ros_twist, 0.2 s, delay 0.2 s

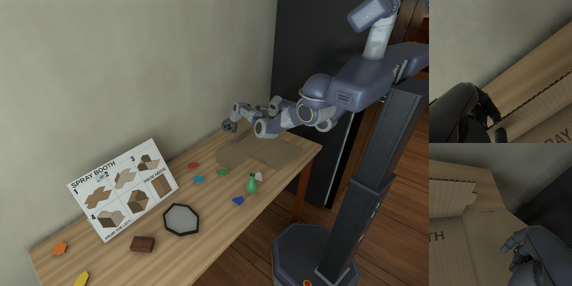R 585 -146 49, -8 12 -99, 77 -62 -14, 44, tips 15 8 119, 15 90 125, 6 44 74, -10 40 66, -21 39 59. L 679 91 68, -10 -3 -99, -99 -13 11, 0, tips 18 -36 104, 20 -51 105, 6 -46 60, -10 -43 56, -22 -42 51. Base. Camera -313 928 946, 66 -46 -59, -61 -79 -7

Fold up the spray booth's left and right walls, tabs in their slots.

right_twist: {linear: {x: 0.035, y: -0.153, z: -0.002}, angular: {x: 0.05, y: 0.08, z: -0.67}}
right_gripper: {position: 0.033}
right_thumb: {thumb_x: 0.001, thumb_y: 0.012, thumb_z: -0.022}
right_index: {index_x: 0.000, index_y: -0.022, index_z: -0.033}
right_middle: {middle_x: 0.000, middle_y: 0.000, middle_z: 0.000}
right_ring: {ring_x: 0.000, ring_y: 0.000, ring_z: 0.000}
right_little: {little_x: 0.000, little_y: 0.000, little_z: 0.000}
left_twist: {linear: {x: 0.000, y: 0.000, z: 0.000}, angular: {x: 0.00, y: 0.00, z: 0.00}}
left_gripper: {position: 0.000}
left_thumb: {thumb_x: 0.000, thumb_y: 0.000, thumb_z: 0.000}
left_index: {index_x: 0.000, index_y: 0.000, index_z: 0.000}
left_middle: {middle_x: 0.000, middle_y: 0.000, middle_z: 0.000}
left_ring: {ring_x: 0.000, ring_y: 0.000, ring_z: 0.000}
left_little: {little_x: 0.000, little_y: 0.000, little_z: 0.000}
cmd_vel: {linear: {x: 0.000, y: 0.000}, angular: {z: 0.00}}
